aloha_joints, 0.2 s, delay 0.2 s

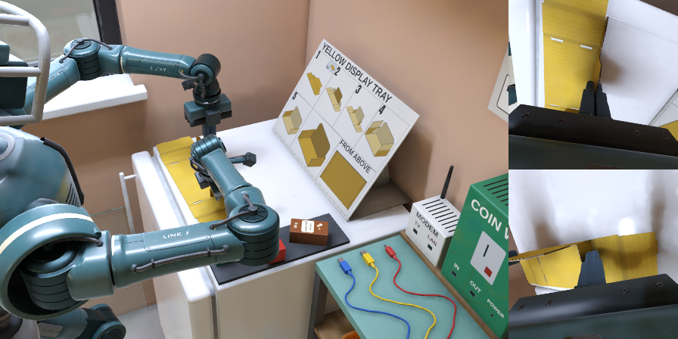R joints 89 24 -98 100 -108 60 -86, 494 15 33, 32 32 -89, -15 -91 -38, 0. L joints 95 28 -94 76 -85 89 -51, 546 146 82, 0 0 -100, 99 -17 0, 1. Torso joints 344. Base. Camera -17 -833 893, 46 63 -63, 81 -58 1
[1.655, 0.489, -1.639, 1.335, -1.491, 1.561, -0.895, 0.01, 1.557, 0.414, -1.711, 1.752, -1.887, 1.045, -1.494, 0.00, 0.344, 0.000, 0.000, 0.000]

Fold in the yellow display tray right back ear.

[1.646, 0.490, -1.644, 1.333, -1.497, 1.552, -0.897, 0.00, 1.547, 0.310, -1.696, 1.612, -1.856, 1.045, -1.540, 0.01, 0.343, 0.000, 0.000, 0.000]
